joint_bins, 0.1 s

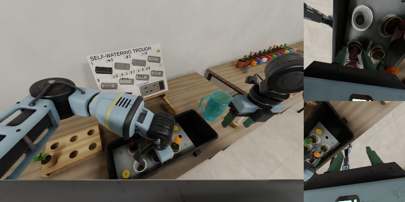R joints 117 70 -94 129 98 -93 60, 350 -303 1072, 0 0 -100, 0 -100 0, 69. L joints 99 8 -102 114 -101 80 42, 296 -28 927, 0 0 -100, 91 42 0, 46. Torso joints 489. Base. Head 0 46. Camera 132 0 1413, 70 0 -72, 0 -100 0

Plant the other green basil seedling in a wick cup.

128 128 128 128 128 128 128 160 133 129 133 131 135 131 128 107 128 128 128 128 128 128
